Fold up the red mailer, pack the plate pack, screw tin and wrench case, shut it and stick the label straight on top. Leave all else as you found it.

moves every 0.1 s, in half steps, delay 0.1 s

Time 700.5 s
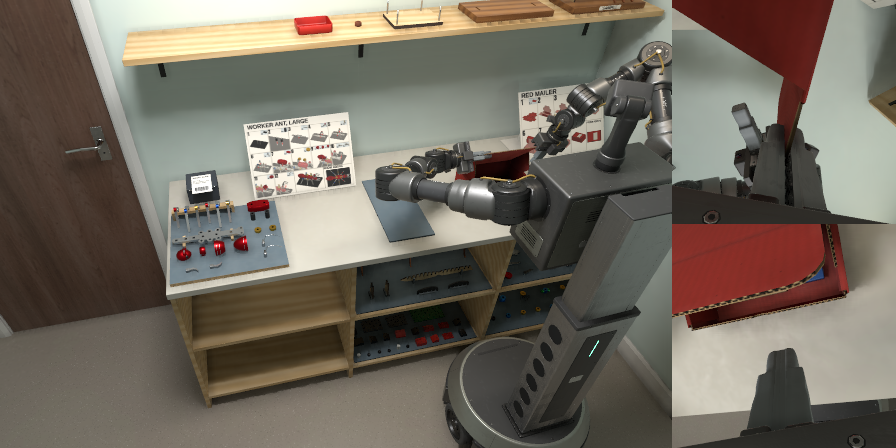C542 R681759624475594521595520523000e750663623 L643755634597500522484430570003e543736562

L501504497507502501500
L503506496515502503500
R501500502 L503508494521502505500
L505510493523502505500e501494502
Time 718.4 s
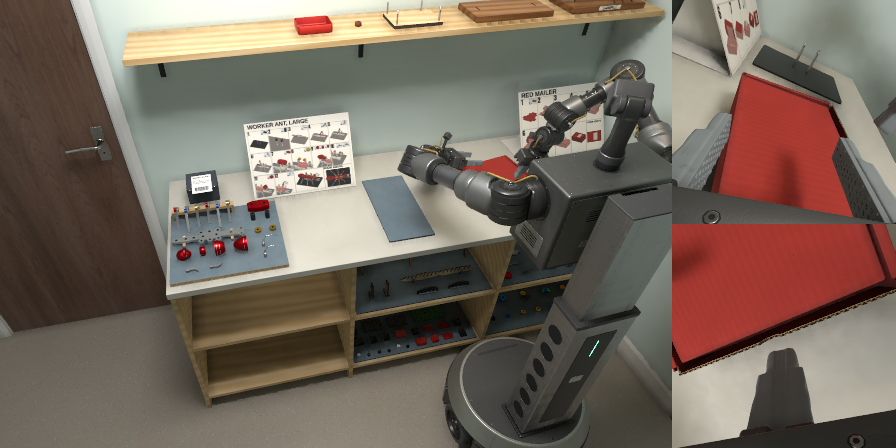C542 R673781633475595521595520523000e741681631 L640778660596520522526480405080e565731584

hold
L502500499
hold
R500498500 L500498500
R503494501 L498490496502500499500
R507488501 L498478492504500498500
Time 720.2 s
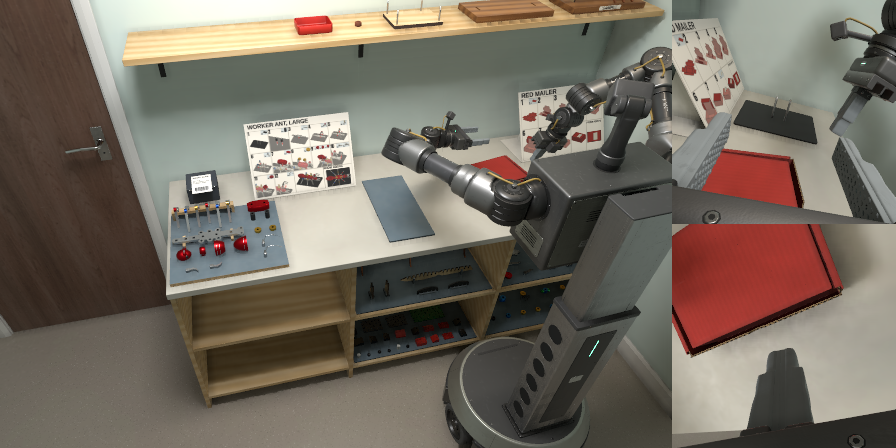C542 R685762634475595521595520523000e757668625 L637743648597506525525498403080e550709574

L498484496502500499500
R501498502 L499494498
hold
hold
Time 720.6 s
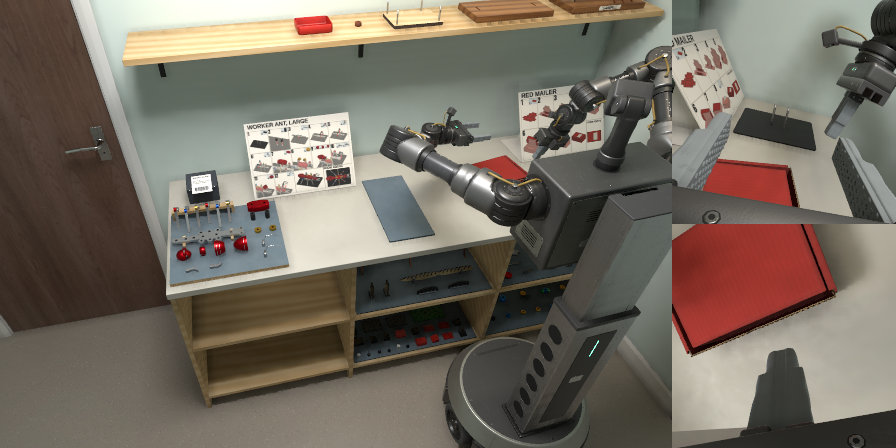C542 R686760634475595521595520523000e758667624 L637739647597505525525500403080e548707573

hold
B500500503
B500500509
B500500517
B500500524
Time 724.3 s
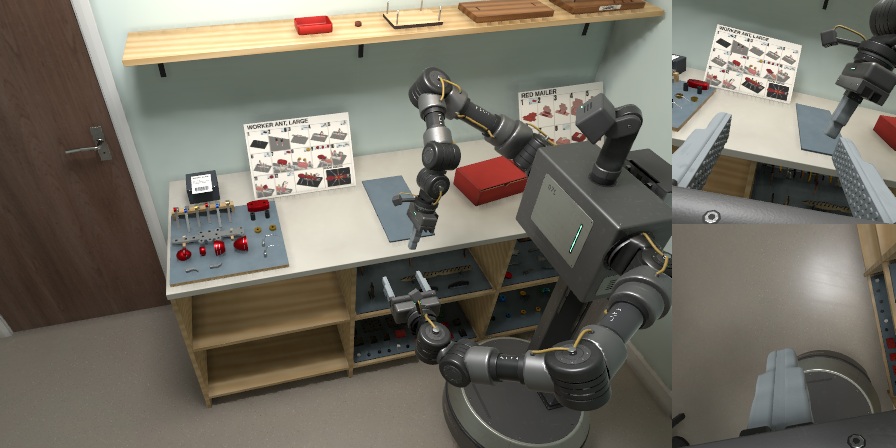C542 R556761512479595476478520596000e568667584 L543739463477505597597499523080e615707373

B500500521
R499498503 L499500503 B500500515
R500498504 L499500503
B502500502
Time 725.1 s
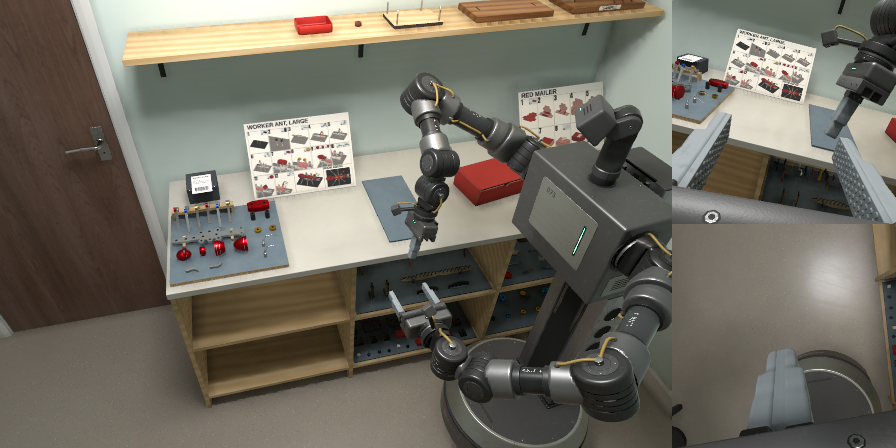C542 R554760503480595474472520594000e560667575 L544738453470505595595500530080e621707368

R495504498 B541500500
B548500500
L498500501 B555500500
B561500501
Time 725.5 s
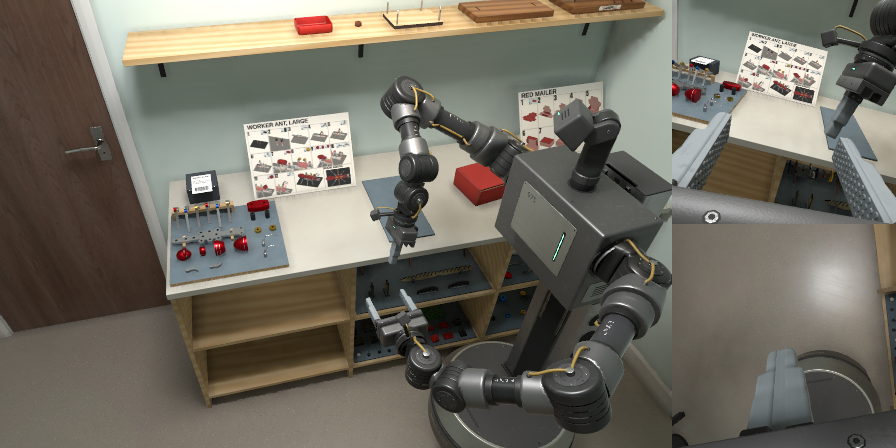C542 R538760497481595474472520594000e544667570 L528738448470505595595500530080e606707363

R496502497 B565500501
B569500501
B571500501
B572500501
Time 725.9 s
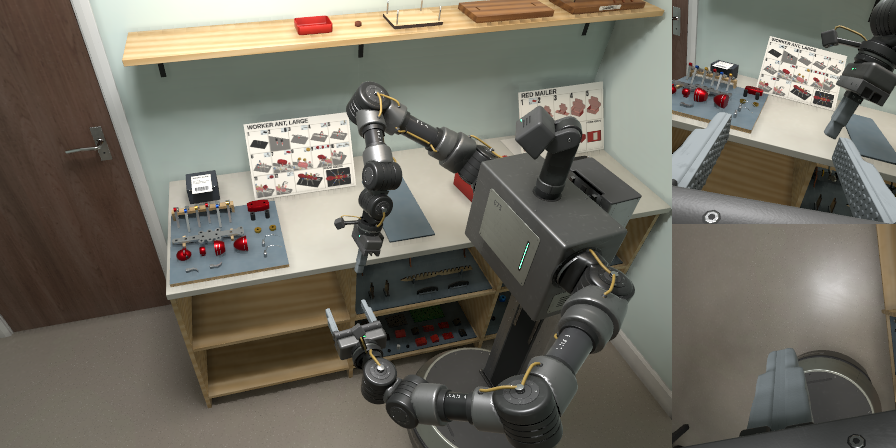C542 R512761488481595474472520594000e518667561 L502739439470505595595500530080e580707354

B574500501
B573500501
B572500501
B568500500
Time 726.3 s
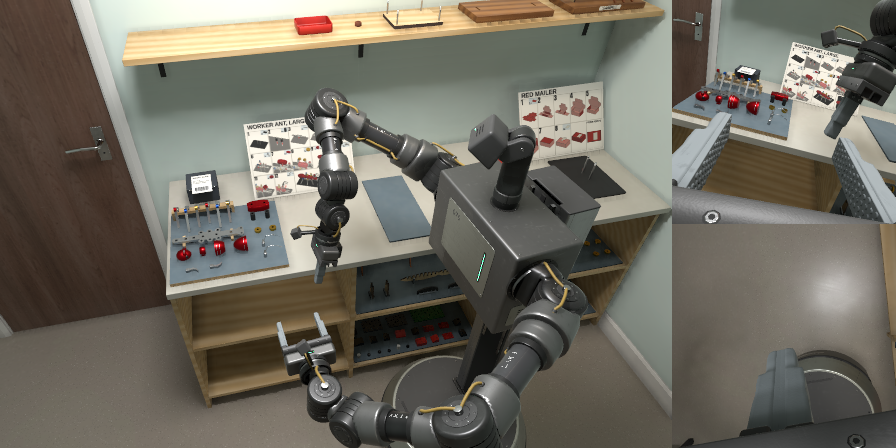C542 R483760478481595474472520594000e489667551 L473738429469505595595500531080e552707344

B565500500
B562500500
B556500501
B550500501
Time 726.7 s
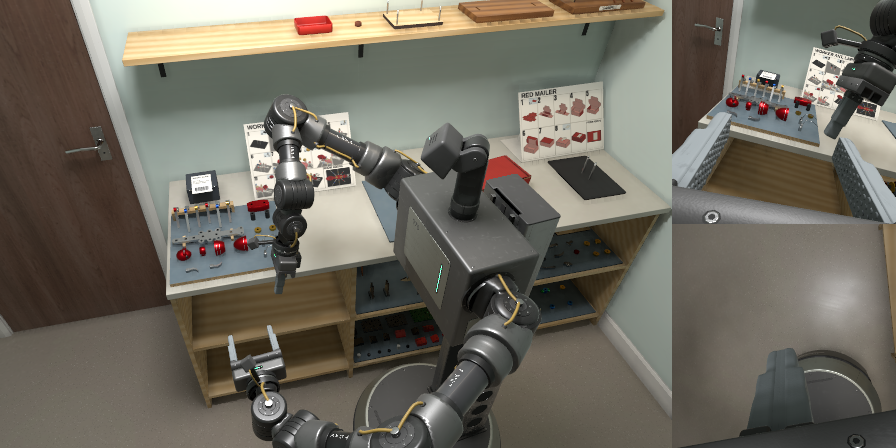C542 R454761468481595474472520594000e457667540 L444739419469505595595499531080e520707333

B542500501
B535500500
B527500500
B519500500
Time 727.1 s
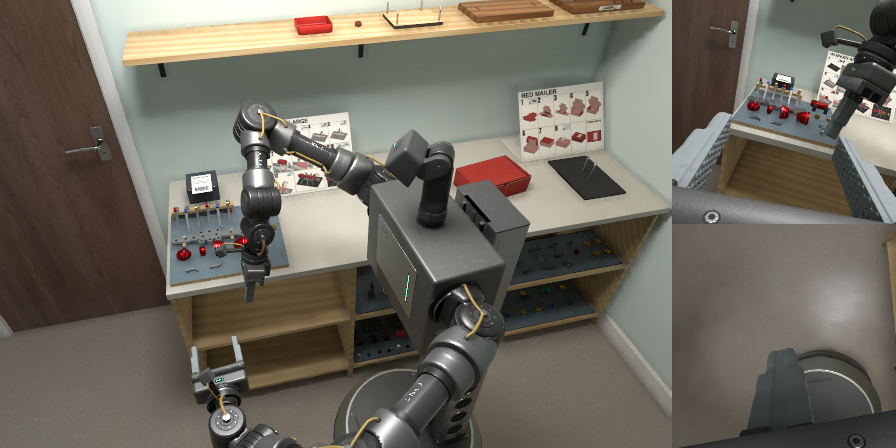C542 R438761463481595474472520594000e445667536 L429739413469505595595499531080e508707329

B509500500
hold
hold
hold
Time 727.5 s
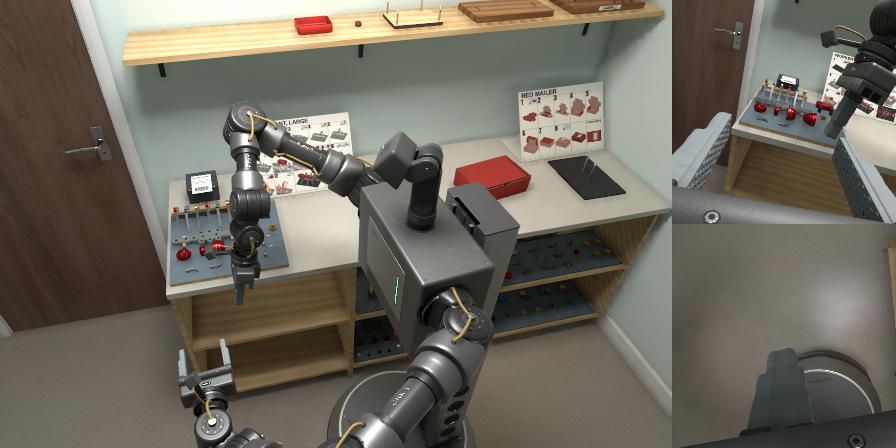C542 R434761461481595474472520594000e440667534 L424739412469505595595499531080e503707327

hold
hold
hold
hold
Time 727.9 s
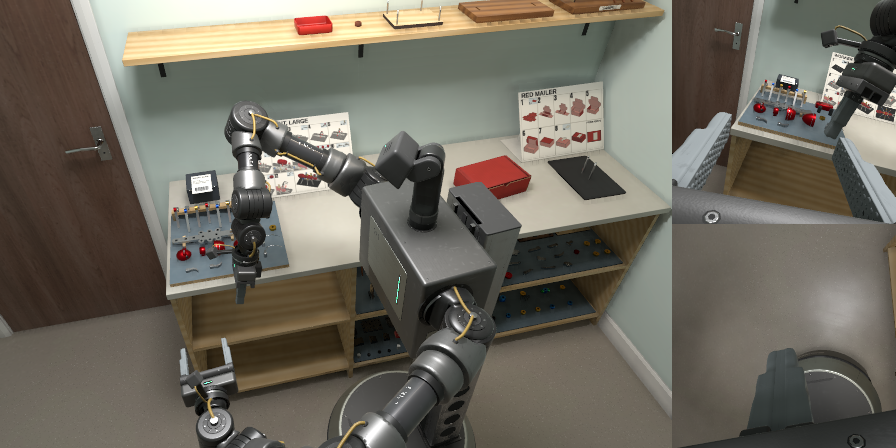C542 R434761461481595474472520594000e440667534 L424739412469505595595499531080e503707327

hold
B502500500
B508500499
B516500497
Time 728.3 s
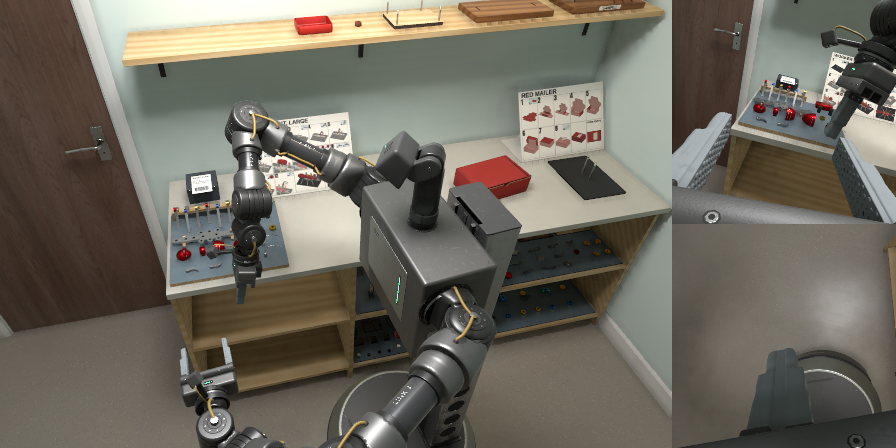C542 R434760461481595474472520594000e439667534 L424738412469505595595500531080e502707327

B525500495
B533500493
B542500492
B548500490
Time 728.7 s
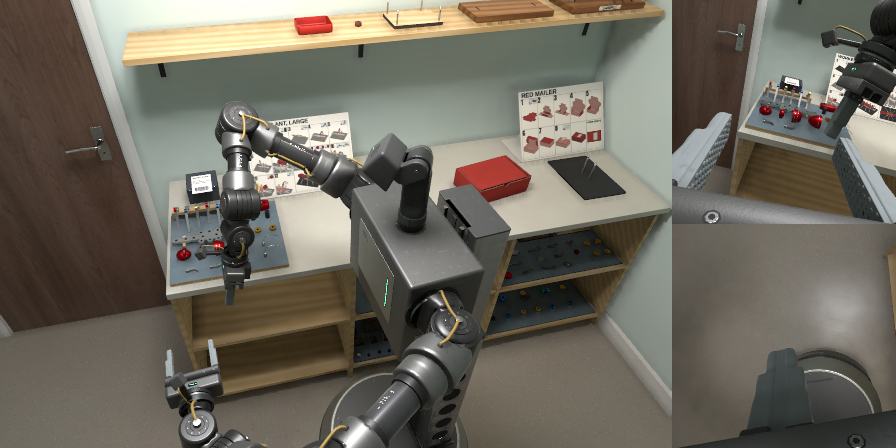C542 R425760460480595474473520594000e432667532 L415738410470505595595500530080e492707325

B554499489
B560499488
B565499488
B569499488
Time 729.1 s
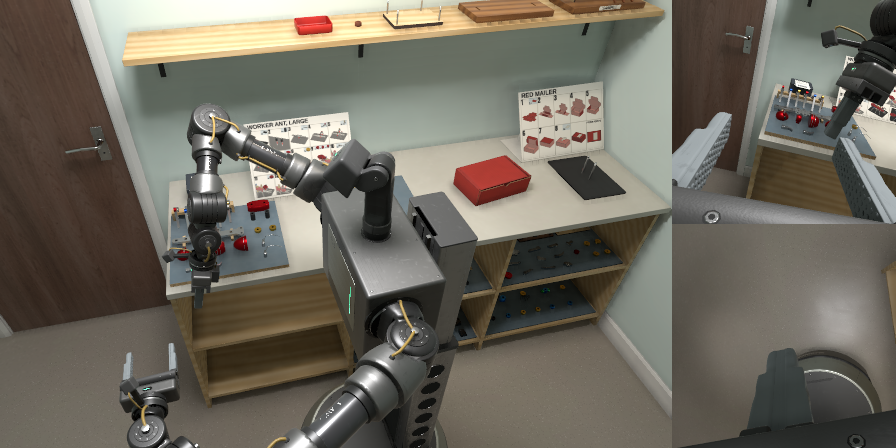C542 R404760457480595475476520595000e413667530 L392738408473505596596500527080e466707320

B572499487
B572499487
B573499486
B573499486
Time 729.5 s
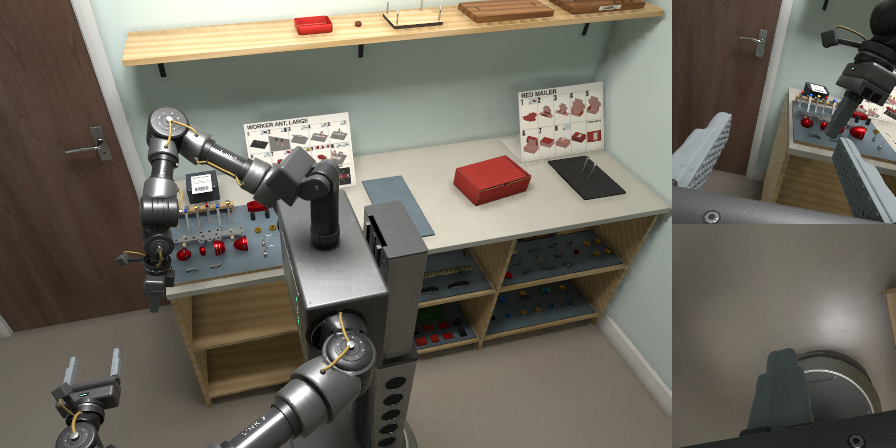C542 R375761454479595476480520596000e387667526 L361739406477505597597499523080e433707315

B571499487
B568499487
B563499489
B558500490
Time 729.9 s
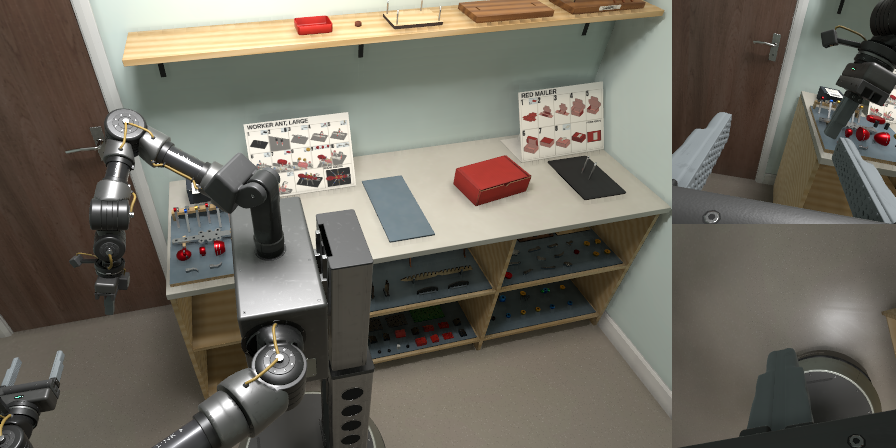C542 R346761453478595477484520597000e361667524 L330739405481505598598499519080e398707311

B552500491
B546500491
B540500491
B531500493
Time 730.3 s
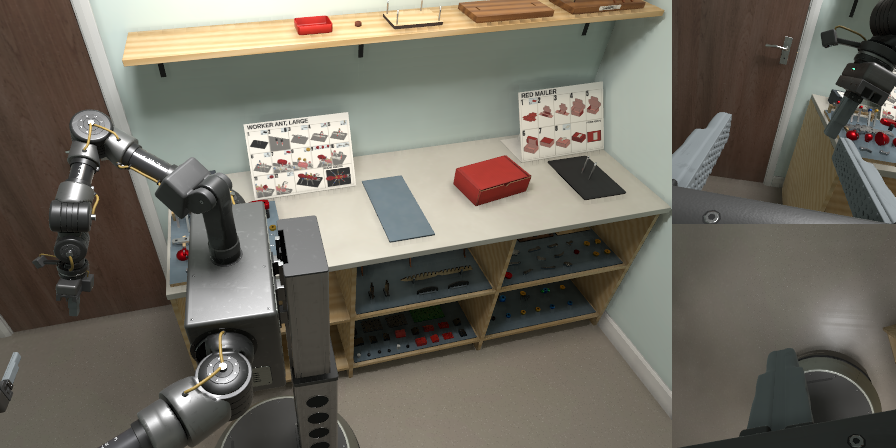C542 R324761452477595477486520597000e341667523 L307739404484505599599499516080e373707309

B522500495
B514500497
B506500498
B501500492
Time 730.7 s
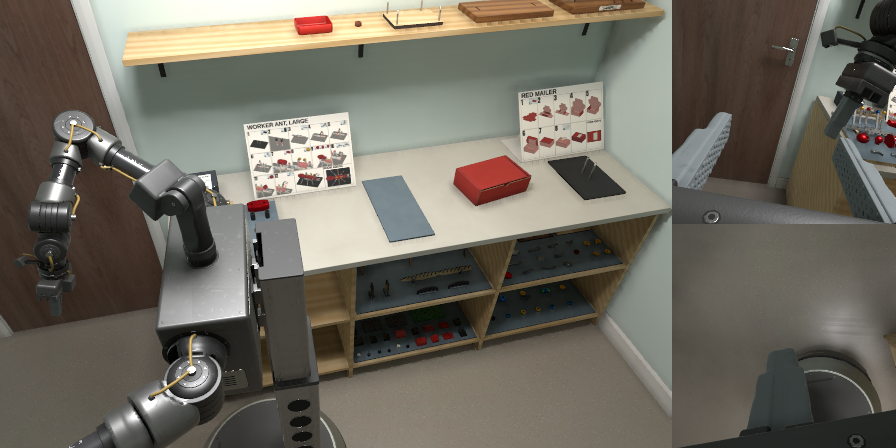C542 R314761452477595478488520597000e332667523 L296739405485505599599499515080e361707309

B499500480
B499500465
R498500505 L499500507 B500500452
B500500442
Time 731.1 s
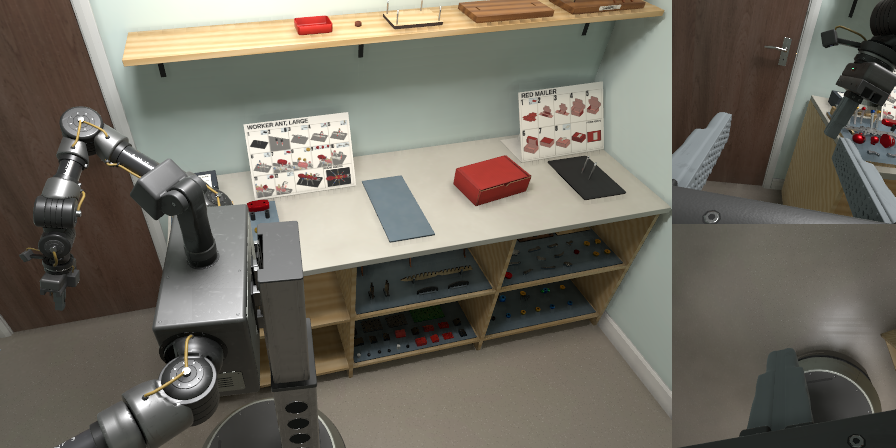C542 R316760461475595480495520598000e341667532 L295739415492505600600500508080e349707316

R500500504 L500500504 B500500432
B500500428
L501498502 B500500424
B500500424
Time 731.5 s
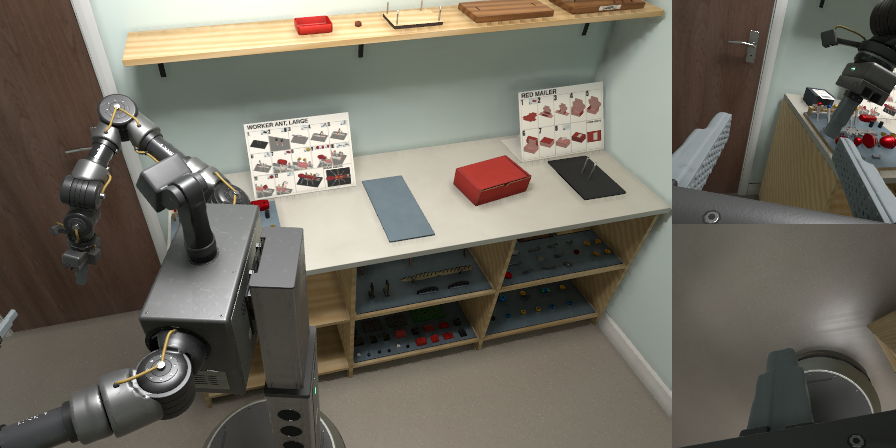C542 R323760486472595485514520597000e363667551 L293739445512505599599499488080e326707338

B500500426
B500500429
R502500499 B500500436
B500500447
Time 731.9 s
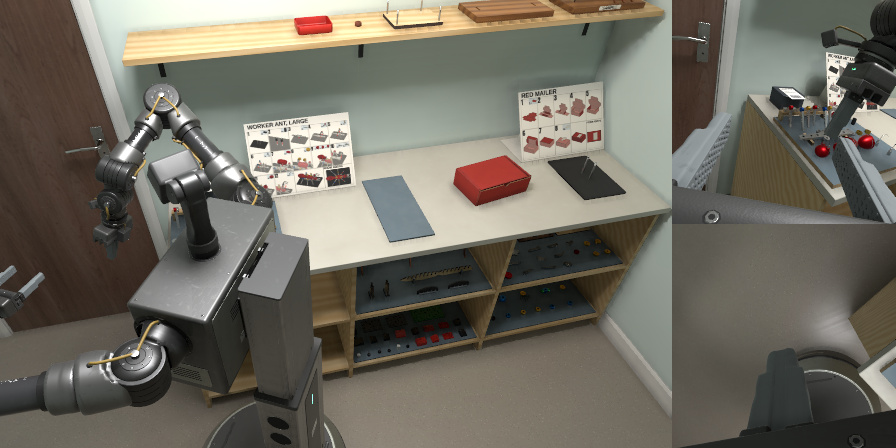C542 R335761507469595490532520592000e383667562 L298739473531505595595499469080e312707358

B500500459
R498500496 L499500494 B500500472
B500500486
R497498495 L499500494
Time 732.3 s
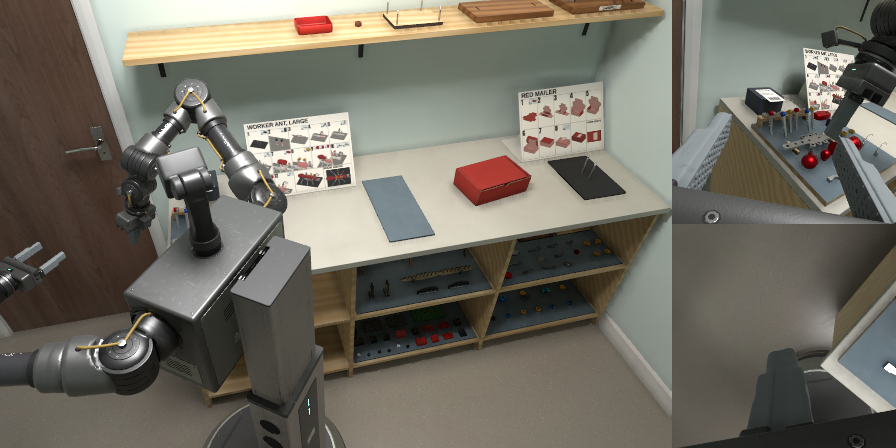C542 R345761520468595494544520588000e399667569 L304739491543505590590499457080e303707375

hold
L499500498
hold
hold
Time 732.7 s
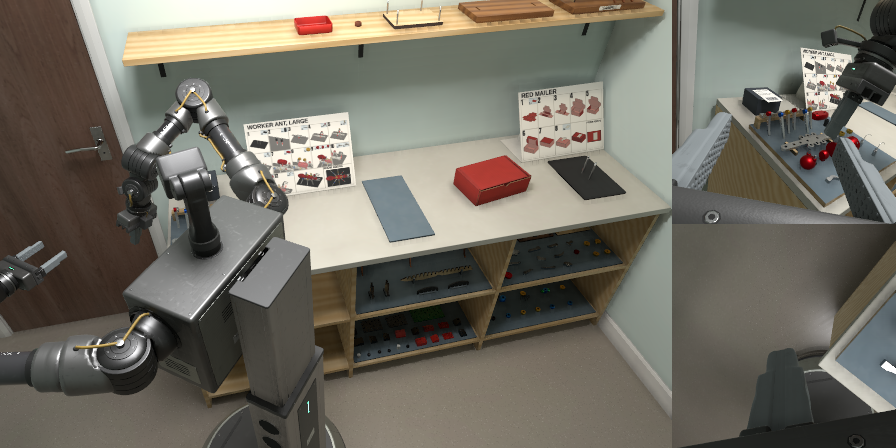C542 R345760520468595495545520587000e400667569 L304739491543505590590500457080e303707376

hold
hold
R503500514499504498514
R507500533499506498513
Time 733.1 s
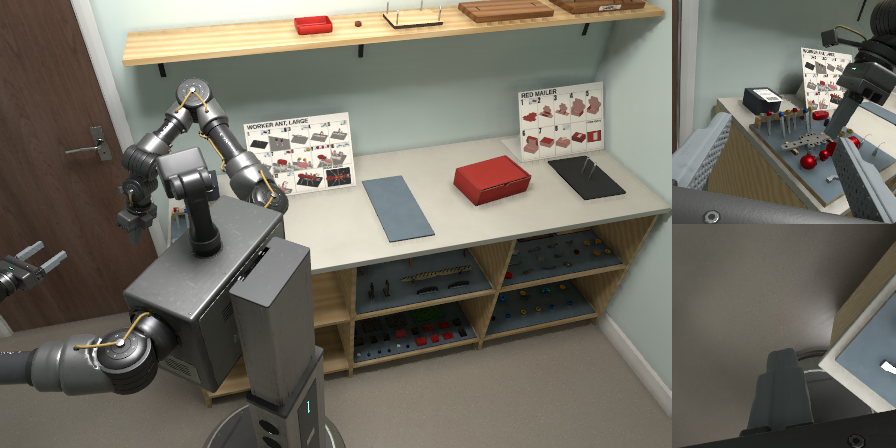C542 R345760520468595495545520587000e400667569 L304739491543505590590499457080e303707376

R512500555500510496500
R519502572499514494518
R522504586498518492500
R525504596498520492522e557510537
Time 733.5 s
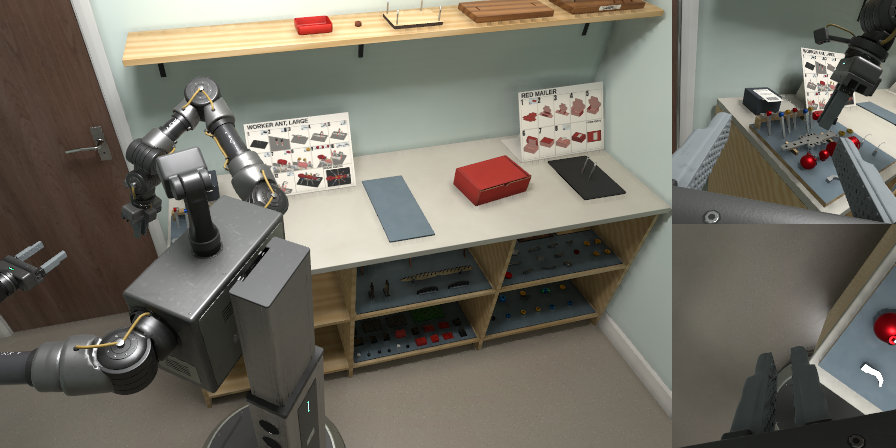C542 R348761530471596496551519584014e406669574 L304739491543505590590499457080e303707376

R526506602500522491500
R526504602500522491512
R527504599500522491500
R529502603500522491511e550530532
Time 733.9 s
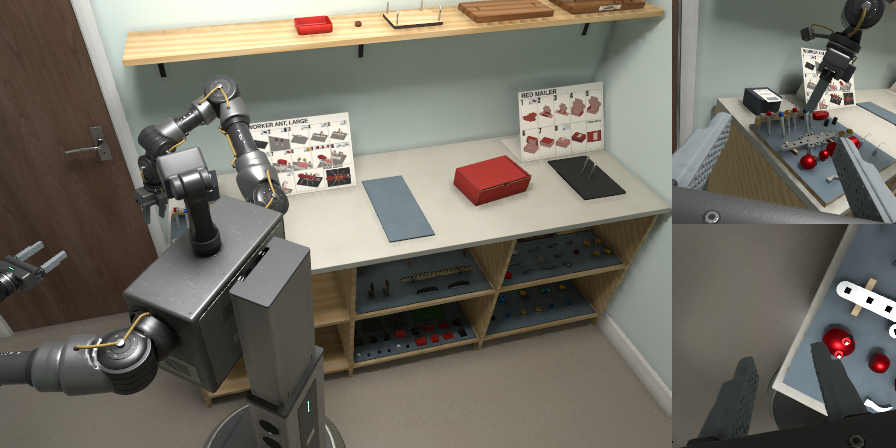C542 R353762551476597499564517575048e418672582 L304739491543505590590500457080e303707376

R529500603500522491500
R531500602500520491512
R530500600500520491500
R531502597500522491511
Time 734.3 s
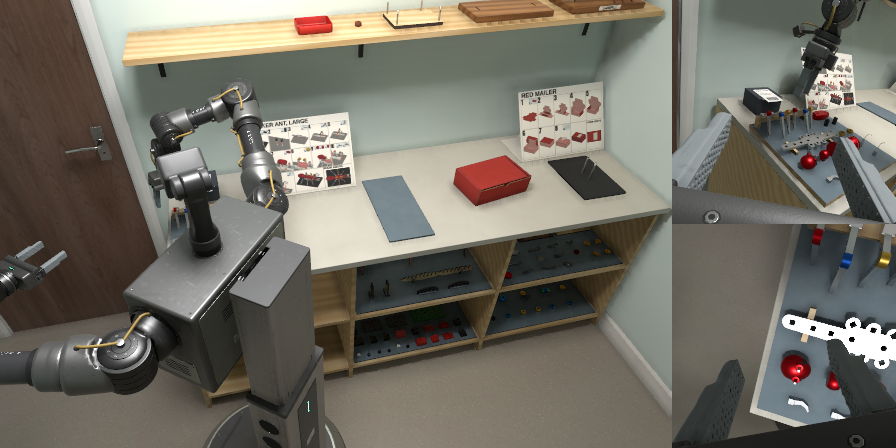C542 R360762575484599501577512562071e430678588 L304739491543505590590499457080e303707376

R532504595499522489500
R529504589500520491508e511504503
R525504582501518493500
R522502577501518493506
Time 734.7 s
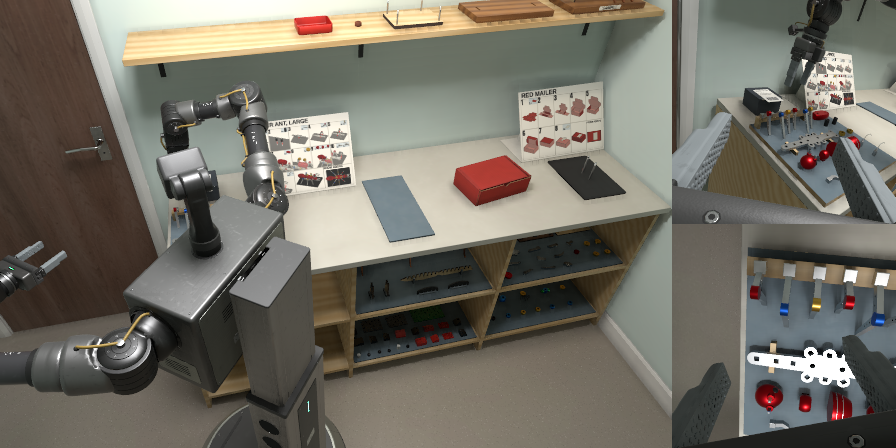C542 R366763592490599501586508551090e433679590 L304739491543505590590500457080e303707376

R519506567499516494500
R514512559500512496500
R508518548500510496500
R504518537500508496500
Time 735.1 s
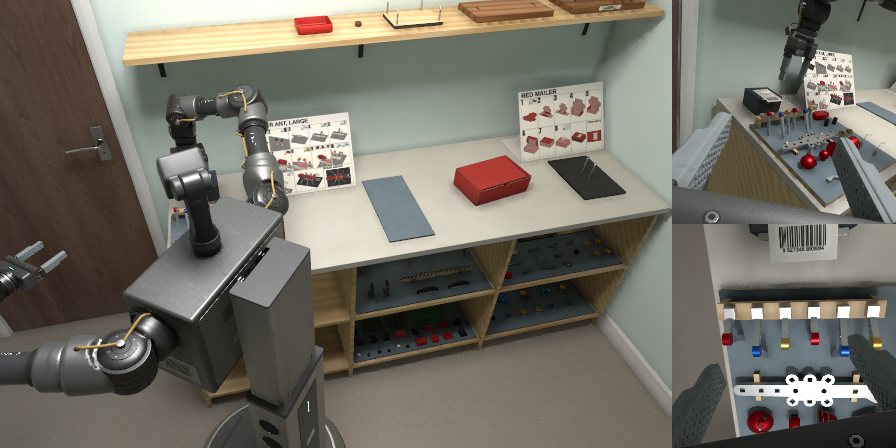C542 R371765608494600501591505540096e431682590 L304739491543505590590500457080e303707376

R502518529501508497500
R500516525501508497500
R500518525501506497500
R500518525501506497500
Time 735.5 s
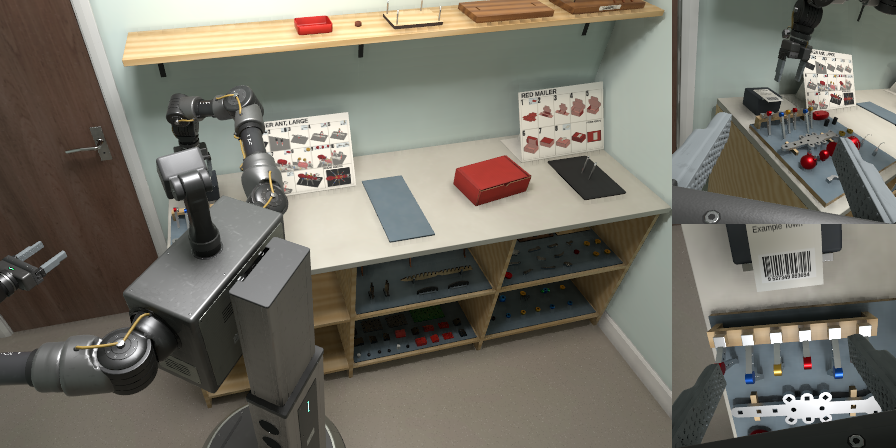C542 R371768614497600501593503535096e428683590 L304739491543505590590499457080e303707376

R499518523501506497500
R499516523501506497500
R500516525501506497500
R500518525499506498500
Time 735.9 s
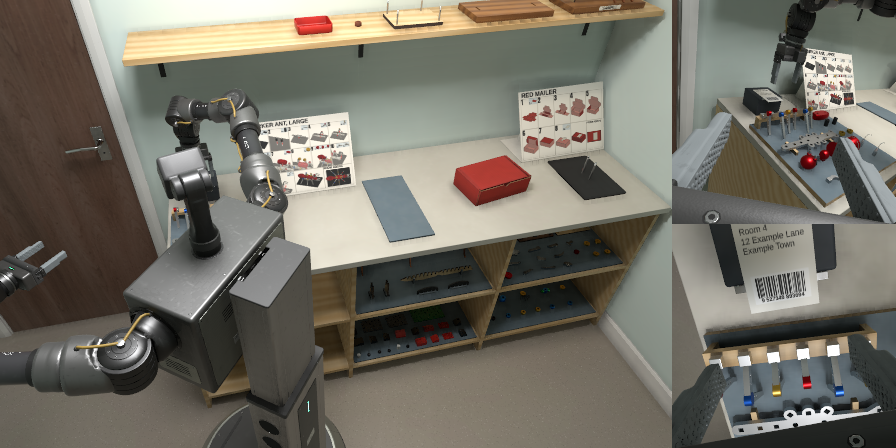C542 R371772619499600501595501532096e424686589 L304739491543505590590499457080e303707376

R501518522499506498500
R502516520501506497500
R502510515
R501508511500502500500
